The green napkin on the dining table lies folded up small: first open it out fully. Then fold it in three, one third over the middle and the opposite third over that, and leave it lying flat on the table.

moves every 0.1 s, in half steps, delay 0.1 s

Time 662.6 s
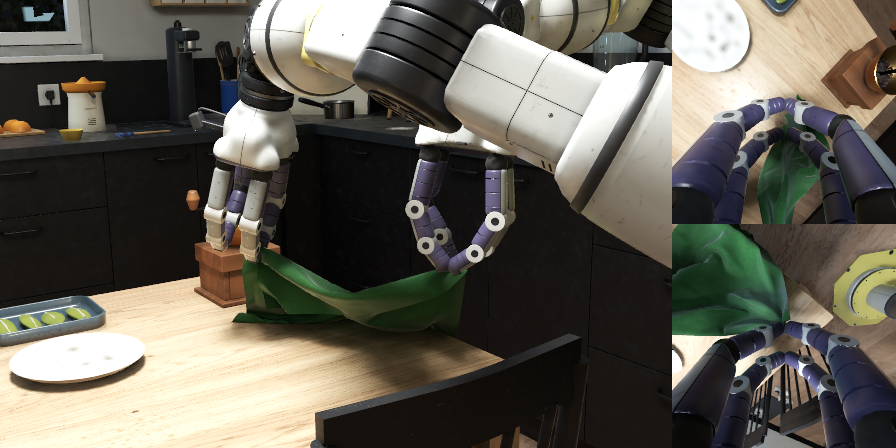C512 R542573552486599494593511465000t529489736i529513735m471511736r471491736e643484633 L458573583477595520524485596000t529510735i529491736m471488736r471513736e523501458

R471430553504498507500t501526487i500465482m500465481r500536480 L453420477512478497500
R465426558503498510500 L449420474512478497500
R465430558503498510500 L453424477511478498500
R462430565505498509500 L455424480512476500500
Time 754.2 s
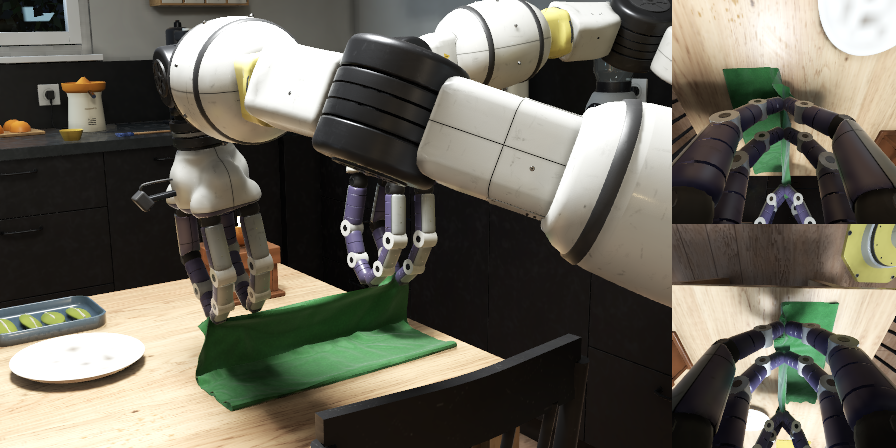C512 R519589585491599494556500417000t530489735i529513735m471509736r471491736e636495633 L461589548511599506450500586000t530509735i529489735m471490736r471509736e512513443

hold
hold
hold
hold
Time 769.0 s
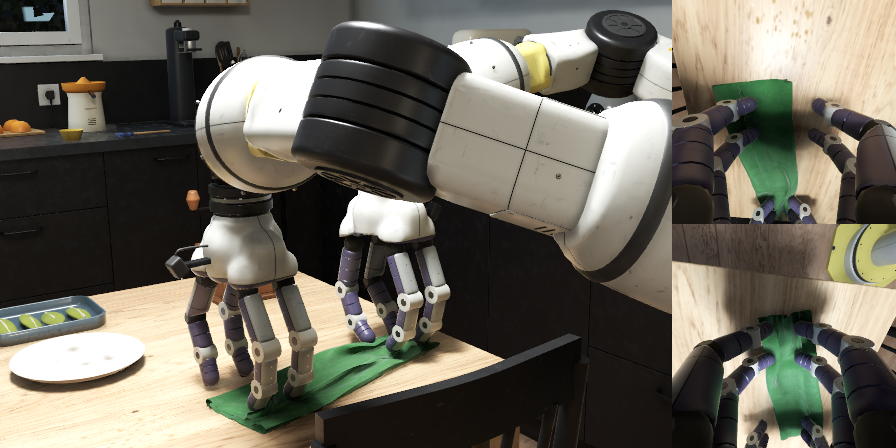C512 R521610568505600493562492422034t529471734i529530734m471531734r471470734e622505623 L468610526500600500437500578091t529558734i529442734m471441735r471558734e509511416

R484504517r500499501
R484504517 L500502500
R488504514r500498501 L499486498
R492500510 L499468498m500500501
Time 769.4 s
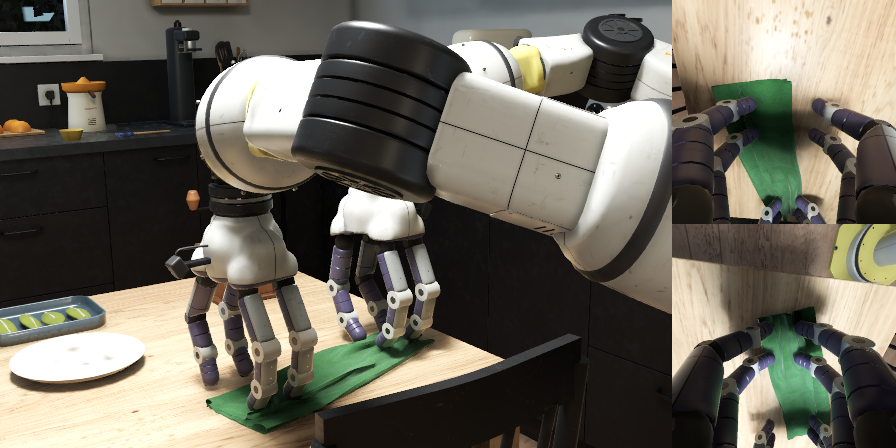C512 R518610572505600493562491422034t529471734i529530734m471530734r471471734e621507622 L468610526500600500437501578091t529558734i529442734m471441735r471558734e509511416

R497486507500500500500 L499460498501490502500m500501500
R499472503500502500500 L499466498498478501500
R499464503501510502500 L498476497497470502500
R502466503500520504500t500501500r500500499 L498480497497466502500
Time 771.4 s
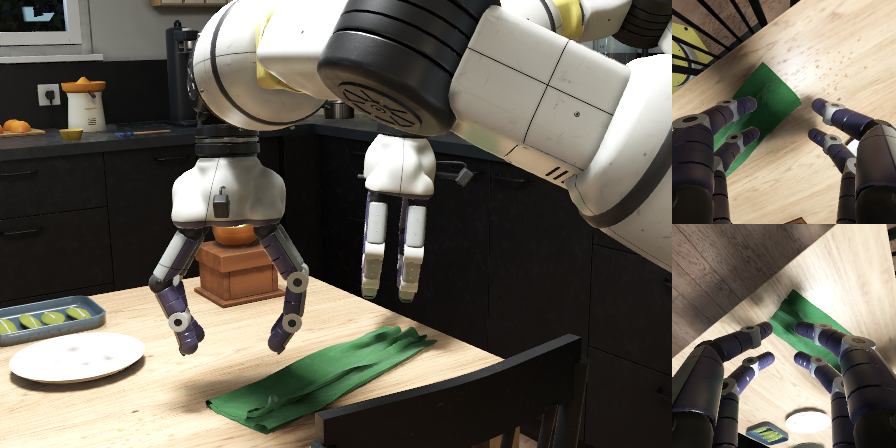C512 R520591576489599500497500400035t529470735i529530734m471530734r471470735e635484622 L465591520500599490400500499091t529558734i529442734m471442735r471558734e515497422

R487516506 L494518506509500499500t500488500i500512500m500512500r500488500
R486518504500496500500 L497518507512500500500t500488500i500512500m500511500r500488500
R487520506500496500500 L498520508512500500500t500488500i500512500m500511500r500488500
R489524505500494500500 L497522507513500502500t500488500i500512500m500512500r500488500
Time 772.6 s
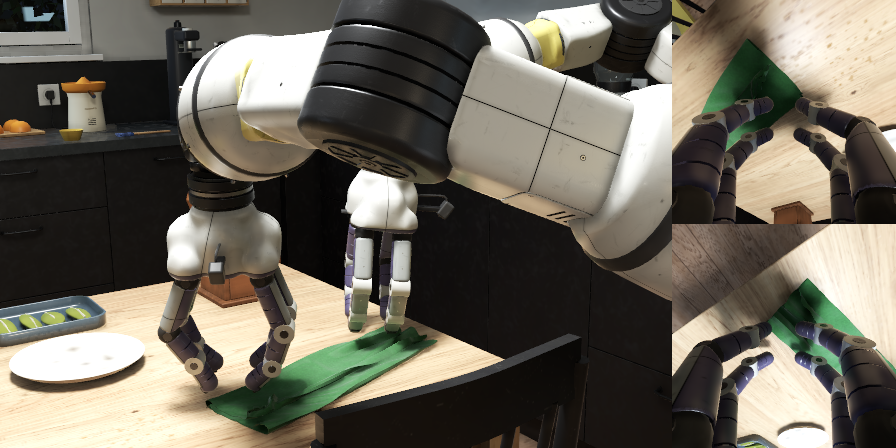C512 R513606579490599500505500400038t529468735i529531734m471532735r471468735e628494622 L463606524500599512400500500033t529530734i529471734m471470733r471529734e511505407

R498514501 L500516500t500504502m500496502r500505502
R498514501 L500512500t500505502
R500512500 L500512500
R500510500 L500510500r500501500
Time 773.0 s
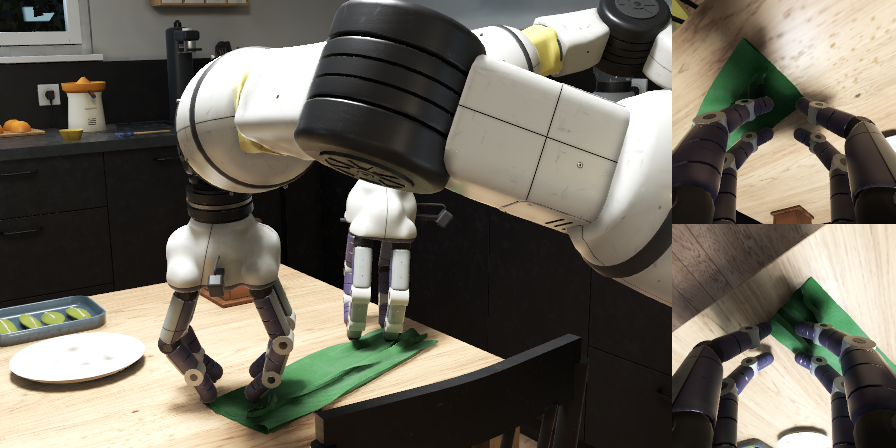C512 R513609579490599500505500400038t529468735i529531734m471532735r471468735e627495622 L463609524500599512400500500037t529532735i529469735m471469735r471531735e510507407

R500504500 L500506500i500499500
hold
Lt500501500
Ri500501501 Li500499500
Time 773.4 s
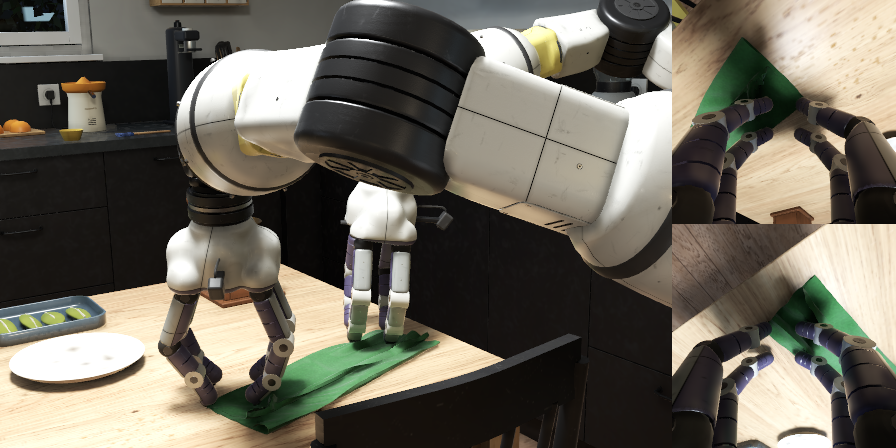C512 R513610579490599500505500400037t529468735i529531734m471532735r471468735e627496623 L463610524500599512400500500037t529531734i529469734m471469735r471531735e510507407

Rt500505500i500496501m500494500r500506500 Lt500496500i500504500m500505500r500495500
R500504500 L503504501
R501504497t500505500i500495500m500494500r500506500 Lt500496500m500505500r500495500
R501506497t500505500i500494500m500494500r500506500 L503504501t500496500i500504500m500505500r500495500
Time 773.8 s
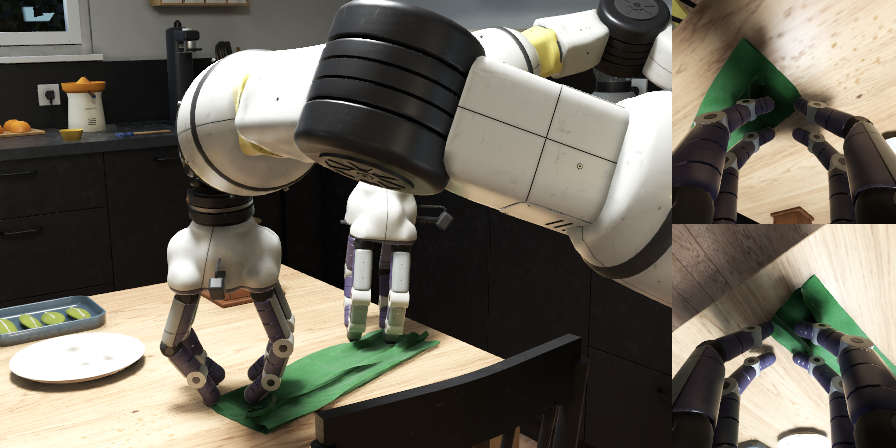C512 R513610579490599499505500400030t529473735i529528735m471527735r471473735e627496623 L463610524500599512400500500030t529528734i529472734m471473735r471527735e510507407

R500506496t500505500i500494500m500494500r500506500 L504504500t500496500i500504500m500505500r500495500
Rt500505500m500494500r500506500 L504504500t500496500i500504500m500505500r500495500
R501504497t500505500i500495500m500494500r500506500 L504504500t500496501i500504501m500505500r500494500
R501504497t500505500i500495500m500494500r500506500 L504504500t500496501i500504501m500505500r500495500
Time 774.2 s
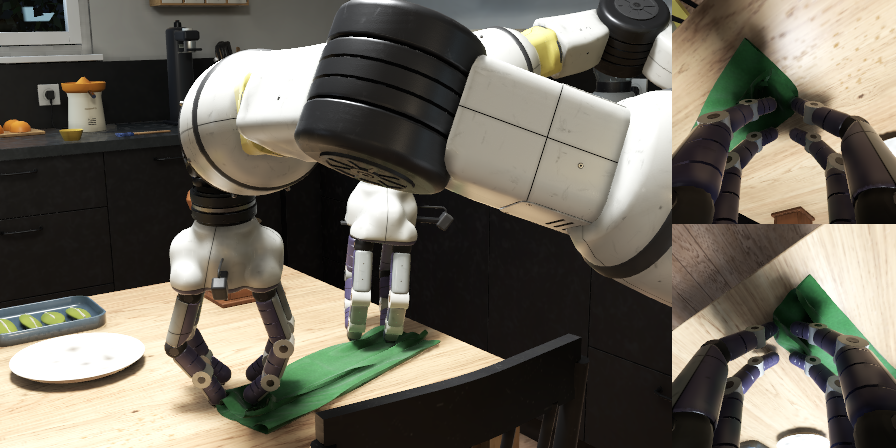C512 R513610578490600500505500400018t529478735i529522734m471520735r471480735e627496622 L464610524500599512400500500022t529523734i529476734m471478735r471522735e510507407

R500504496t500505500i500495500m500494500r500506500 L504504500t500495500i500504500m500505500r500494500
Rt500505500i500495500m500494499r500506499 Lt500494500i500506500m500505500r500494500
R500504496t500505500i500495500m500494499r500506499 L503506501t500494500i500506500m500505500r500494500
Rt500505500i500495500m500494500r500506500 L504504500t500495500m500506500r500494500
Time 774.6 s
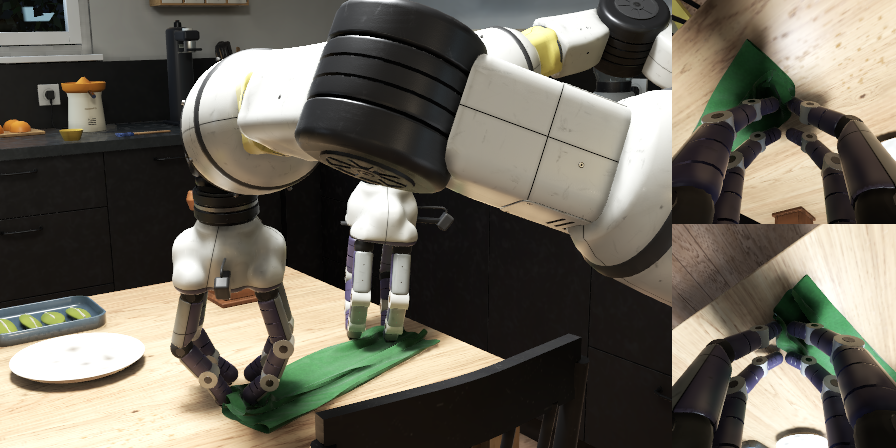C512 R513610577490599500505500400007t529484735i529517734m471513735r471487735e627496622 L464610524500599512400500499010t529517735i529481735m471484735r471515735e510507407

R500504496t500505500i500495500m500495500r500505500 L504506500t500495500i500506500m500506500r500494500
R500504496t500505500i500495500m500494500r500506500 Lt500495500i500506500m500506500r500494500
Rt500506500i500495500m500494499r500507499 L502504499t500495500m500506499r500494499
Rt500503499i500498499m500496498r500504498 L502506499t500495500i500501500m500507499r500494499
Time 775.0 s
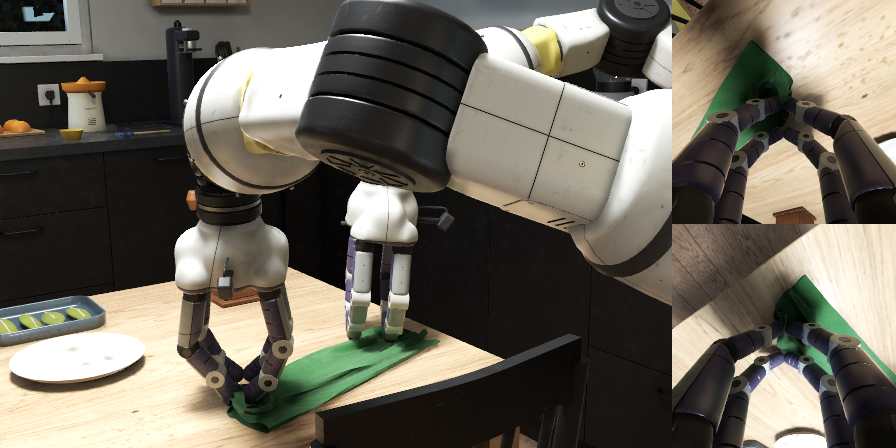C512 R513610576490599500505500400001t529488736i529514735m471511736r471489736e626496621 L465609524500599512400500499000t529511735i529486735m471488736r471511736e510507407

Rt500512495i500485494m500483493r500517493 Lt500498499i500503499m500505498r500495498
Rt500520490i500472487m500471486r500529486 Lt500490495i500516494m500517493r500483493
Rt500526487i500464482m500463480r500537480 Lt500482491i500528488m500528486r500471486
Lt500476488i500536482m500536481r500463480
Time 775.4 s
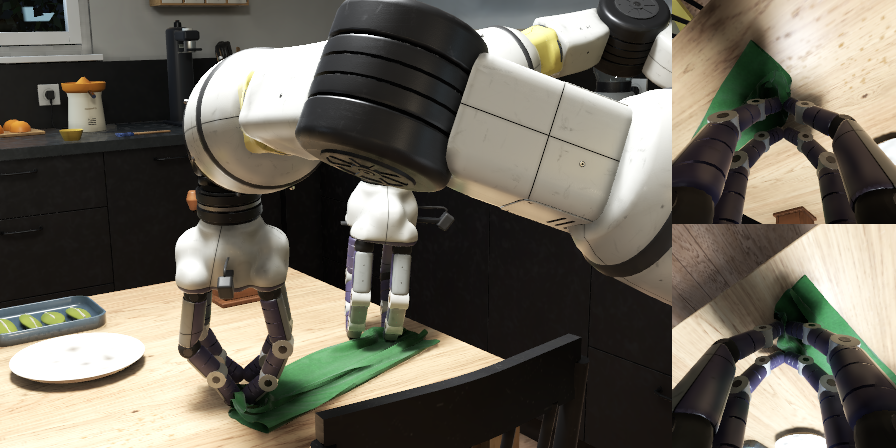C512 R513610576490600500506500400000t529489736i529514735m471510736r471490736e626496621 L465609524500599512400500500000t529510735i529486735m471489736r471510736e510507407

hold
Rm500464481
Lt500476488
R499506498
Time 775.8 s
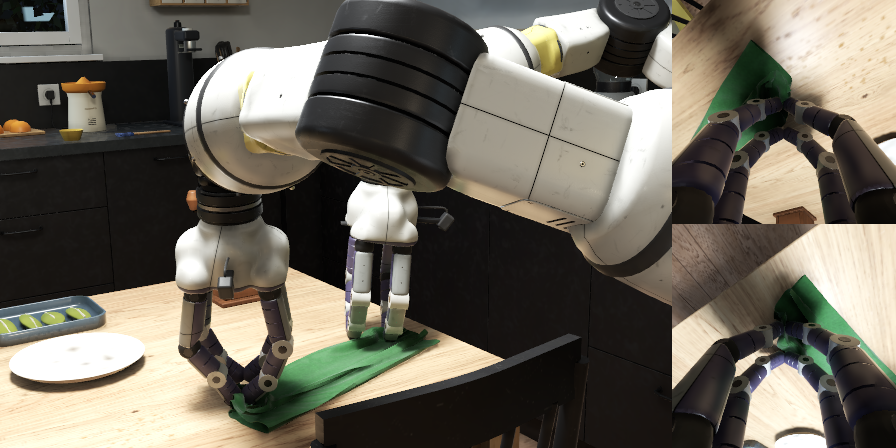C512 R513610576490600500506500400000t529489735i529514735m471509736r471491736e626496621 L465610524500599512400500500000t529510735i529486735m471490736r471509736e510507407

hold
hold
hold
R501504497 L502504499
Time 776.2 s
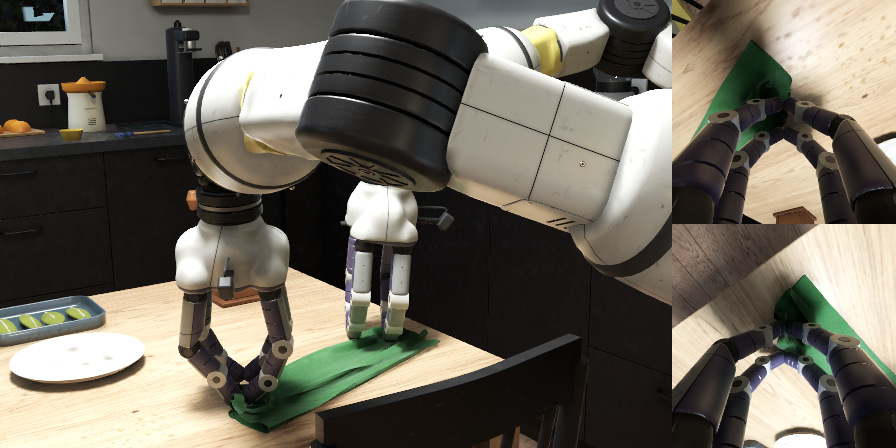C512 R513610576490600500506500400000t529489735i529514735m471509736r471491736e626496621 L465610524500599512400500500000t529510735i529486735m471490736r471509736e510507407

R502494496499502503500 L502494499501502502500
R504480495502502503500e513474494 L503480498504502502500
R510464494503504505500 L505464497505504504500
R515452491506506506500 L507452496506504506500
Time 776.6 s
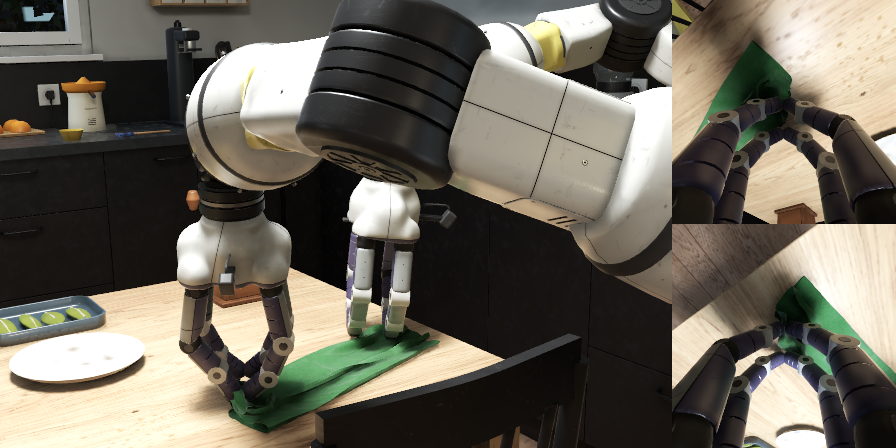C512 R514607576488599501504501400000t529489735i529514735m471509736r471491736e627493621 L466607524499599513400499501000t529510735i529486735m471490736r471509736e510506405

R520448490509510506500 L508448498509506506500
R524442485510512508500 L508444498510508508500
R531436481513514511500 L509438499511508510500e516474460
R535436481515514510500 L509438504512508512500
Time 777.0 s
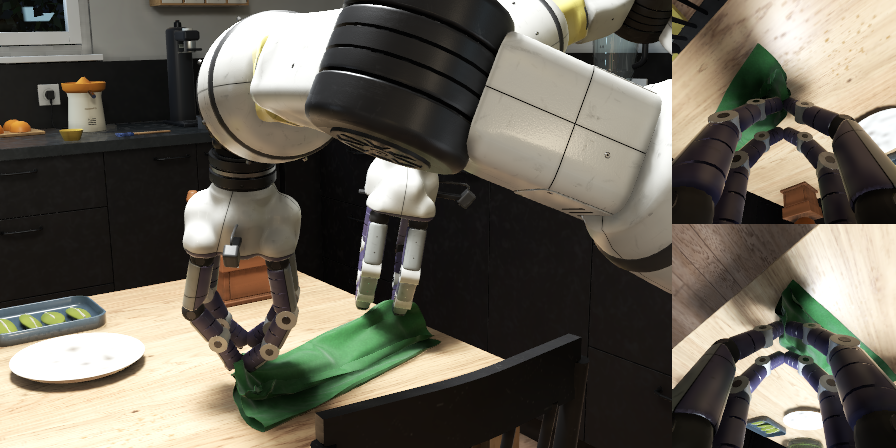C512 R518595573482598508496508400000t529489735i529514735m471509736r471491736e634481617 L467595523493598520400492505000t529510735i529486735m471490736r471509736e513502398

R536440478515516510500 L509440504512508512500
R535444477514516508500 L508444505513508511500
R533450478514516508500 L507450508513508511500
R531456479514516508500 L507456508513506511500
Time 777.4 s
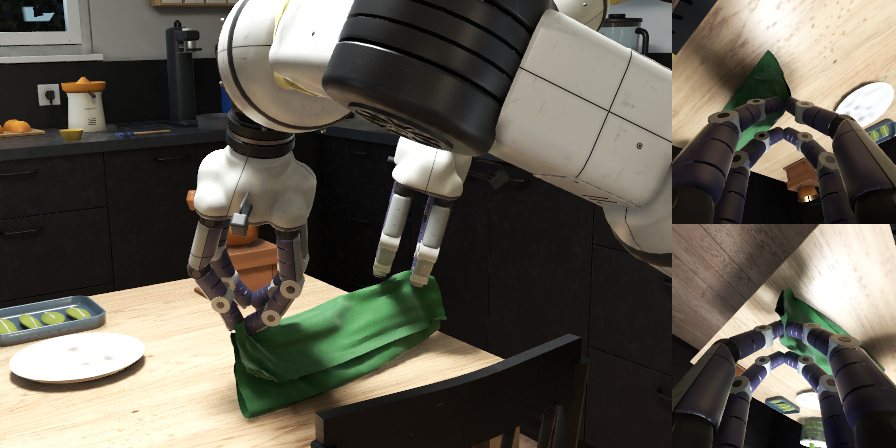C512 R526582569475594522483518403000t529489735i529514735m471509736r471491736e643465607 L469582525485594530402482510000t529510735i529486735m471490736r471509736e516497389

R526466482515516505500 L505468509512506509500
R519476486514514503500 L502476508511506507500
R509488492 L500486504
R503496498502502499500 Le504494495
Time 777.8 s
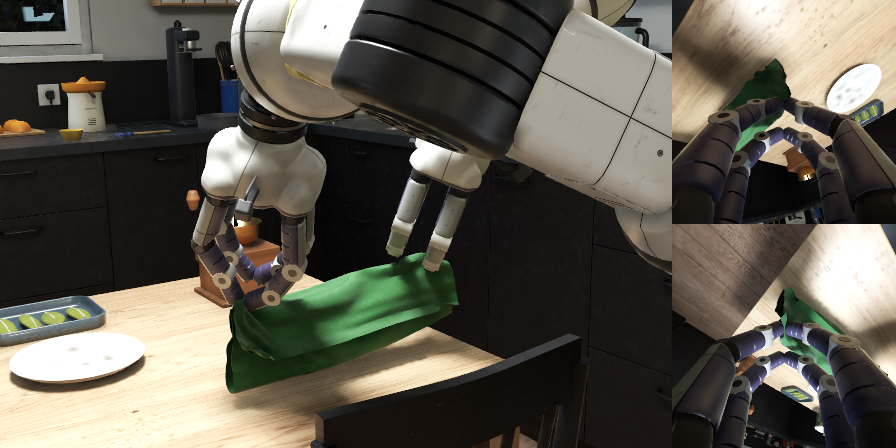C512 R531575566473590534471526408000t529489736i529514735m471509736r471491736e648455594 L469575527481591538404474512000t529510735i529486735m471490736r471509736e518497382

hold
Rt500521490i500472487m500471485r500529485
Rt500515493i500479491m500479490r500521490
Rt500513494i500482493m500481492r500519492
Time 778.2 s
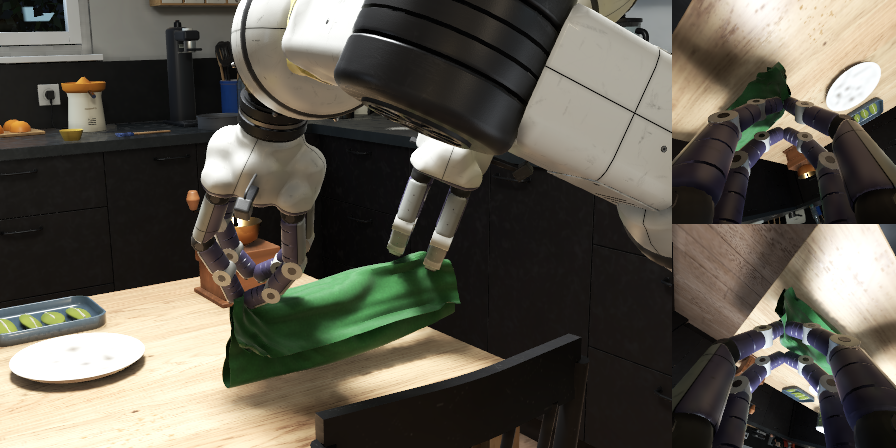C512 R531575566473590534471526408000t529489736i529514735m471510736r471490736e648455593 L469575527481591538404475512000t529510735i529486735m471490736r471509736e518496382

R500500500 L500500500501500502500
hold
hold
L500500500
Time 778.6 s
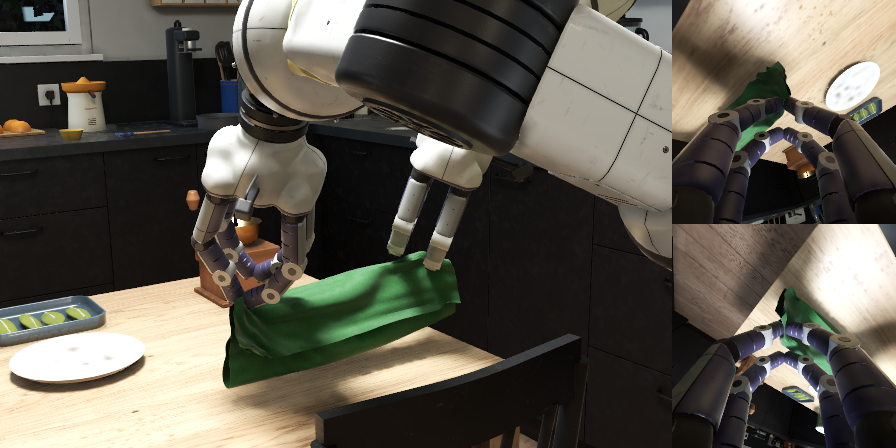C512 R531575566473590534471526408000t529489736i529514735m471510736r471490736e648455593 L469574527480590538404474512000t529510735i529486735m471490736r471509736e518496381

hold
hold
R500502500 L500502500
R498514504497500499500 L498514504496500498500
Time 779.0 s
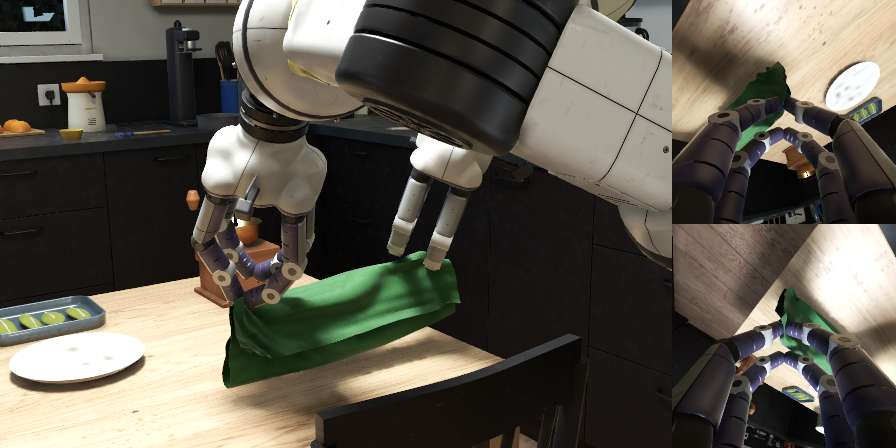C512 R531575566473590534471526408000t529489736i529514735m471510736r471490736e648455593 L469575527480590538404474512000t529510735i529486735m471490736r471509736e518496381

R495528508495500496500 L495528508493502497500
R490538515492498495500 L490540515492502495500
R490540518492498495500 L487542517492502495500
R487540524491498496500t500515494i500480492m500479491r500521491 L486540523492502495500
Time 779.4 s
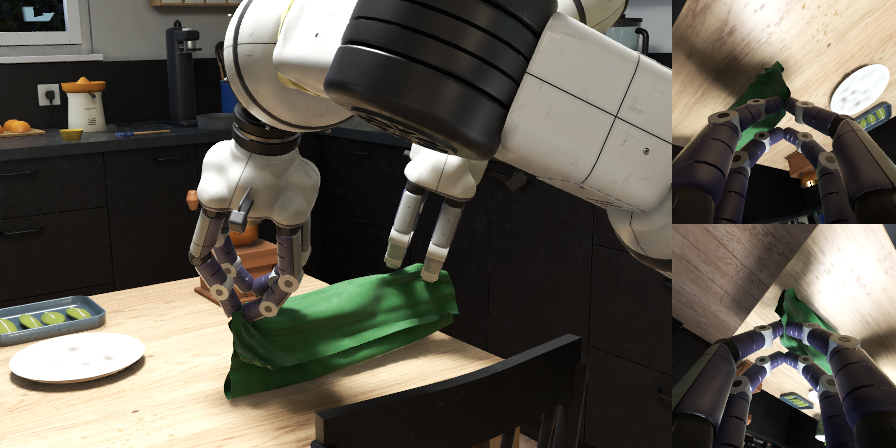C512 R530581568476592530473523407000t529489736i529514735m471510736r471490736e645458597 L468581529484592535404478514000t529510735i529486735m471490736r471509736e516498386

R483544529490496495500t500514494i500482492m500481491r500519491 L483542529492502495500
R476548538489496493500i500480491m500479490r500521490 L476548538491502494500
R472548543487498494500i500482492m500481491r500519491 L472548543490502495500
R472546547488498496500t500516493i500478491m500477490r500522490 L470544546491502496500
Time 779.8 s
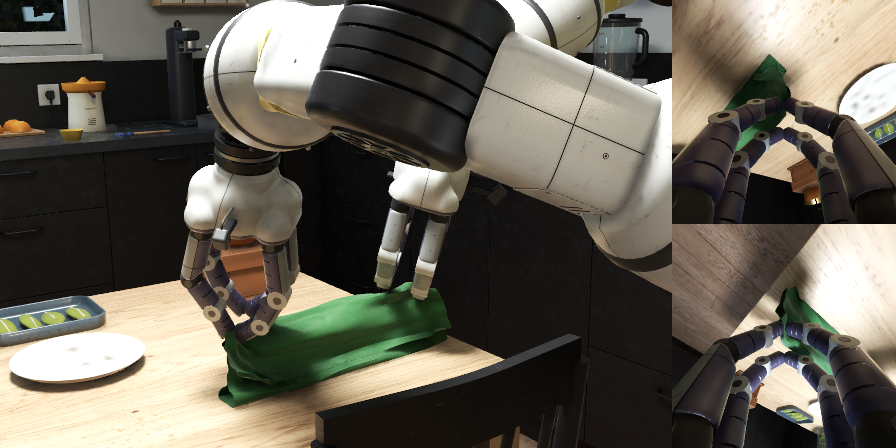C512 R526591575480595522476517405000t529489736i529514735m471510736r471490736e640467605 L464591536490595529403484518000t529510735i529486735m471490736r471509736e513502398

R471542548488498496500t500518492i500475489m500474488r500526488 L471540548491502496500e492518587
R469536549491498496500t500520490i500472487m500471485r500529485 L468536547491500496500e495520592
R471532548491498496500t500522489i500469485m500468483r500532483e486542534 L470532546491500496500e498524585
R474524542491498496500t500524488i500466484m500465482r500535482e488538531 L474524542492500498500e500524582
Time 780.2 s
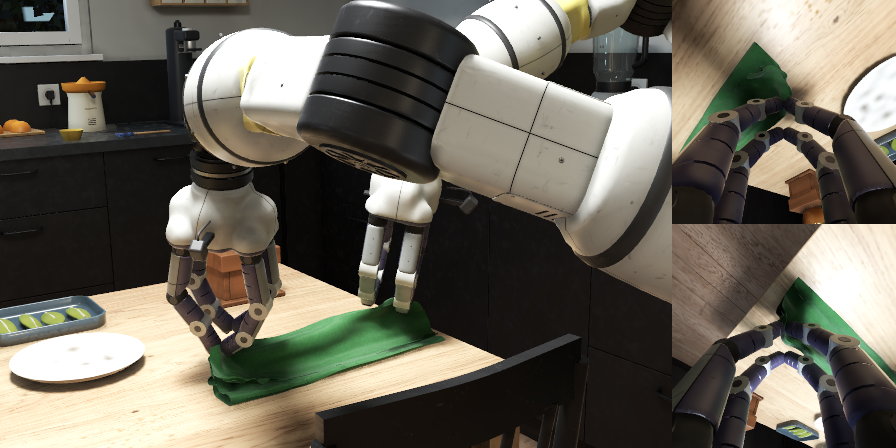C512 R519600585485598514478510403000t529489736i529514735m471510736r471490736e635478616 L458600546496598521402491520000t529510735i529486735m471490736r471509736e510507418

R476518538492500498500t500525487i500465482m500464480r500536480 L476520538492500498500e504520577
R481522530489500497500 L482524532491502496500e506524576
R485526521489498497500t500523489i500468485m500467483r500533483 L487526524491502496500e506524569
R490528511492498498500t500520491i500472488m500472486r500528486 L496526512493500497500
